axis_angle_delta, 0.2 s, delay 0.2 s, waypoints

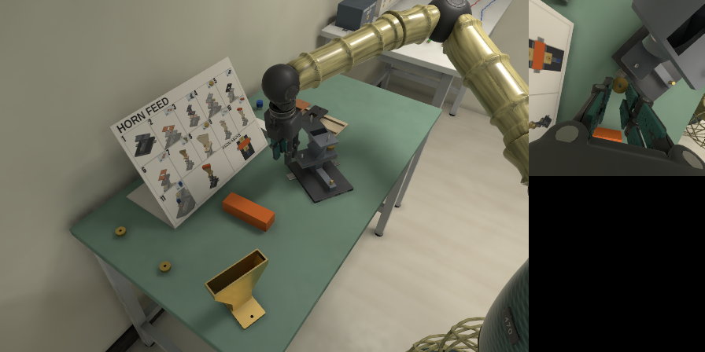R 659 -408 118, -7 -15 -99, -90 43 0, 23. Base. Camera 597 354 781, 11 -70 -70, -99 -17 1

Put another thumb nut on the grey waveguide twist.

position: -1.1 -0.7 0.9; rotation: 0.00 0.00 -1.00 11.5; gripper: 1.4
base: 0.0 0.0 0.0
